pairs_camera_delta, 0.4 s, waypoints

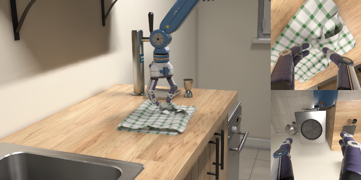R 375 -466 1904, 4 97 23, -40 23 -89, 126, tips 0 -75 146, 12 74 147, -12 74 147. L 101 38 1426, 3 97 24, 91 -13 38, 35, tips 0 27 145, 12 -25 147, -12 -26 146. Camera 1340, -4 -97 -23

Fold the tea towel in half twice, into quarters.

R: position x=+0 y=+0 z=+0 | L: position x=-1 y=-22 z=-5 rotation rx=-0.1 ry=+0.0 rz=+0.0 grip=-1 thumb thumb_x=+0 thumb_y=+0 thumb_z=+0 index index_x=+0 index_y=+0 index_z=+0 middle middle_x=+0 middle_y=-1 middle_z=+0
